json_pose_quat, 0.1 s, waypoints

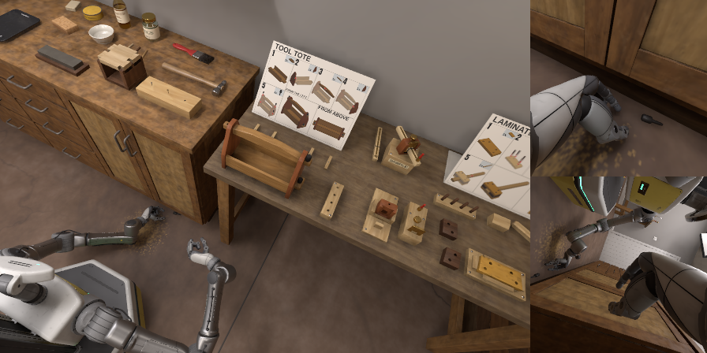R 534 -342 430, 76 59 -27, -59 80 9, 18, tips 15 27 134, 16 74 135, 7 47 80, -11 43 71. L 695 55 26, 50 -55 -67, -74 -67 0, 20, tips 14 -25 134, 16 -76 136, 7 -47 80, -11 -43 71. Base. Camera 157 -728 1815, 52 16 -84, 43 -90 10
{"right": {"position": [0.534, -0.342, 0.430], "rotation": [0.560, -0.222, 0.766, 0.223], "gripper": 0.018, "thumb": [0.015, 0.027, 0.134], "index": [0.016, 0.074, 0.135], "middle": [0.007, 0.047, 0.080], "ring": [-0.011, 0.043, 0.071]}, "left": {"position": [0.695, 0.055, 0.026], "rotation": [0.165, 0.836, -0.369, 0.371], "gripper": 0.020, "thumb": [0.014, -0.025, 0.134], "index": [0.016, -0.076, 0.136], "middle": [0.007, -0.047, 0.080], "ring": [-0.011, -0.043, 0.071]}, "base": [0.000, 0.000, 0.000]}

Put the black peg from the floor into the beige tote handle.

{"right": {"rotation": [0.560, -0.226, 0.764, 0.227], "thumb": [0.015, 0.026, 0.134]}, "left": {"position": [0.709, 0.044, 0.021], "rotation": [0.164, 0.835, -0.376, 0.366], "gripper": 0.019, "thumb": [0.015, -0.025, 0.134], "index": [0.016, -0.075, 0.136]}, "base": [0.000, 0.001, 0.000]}
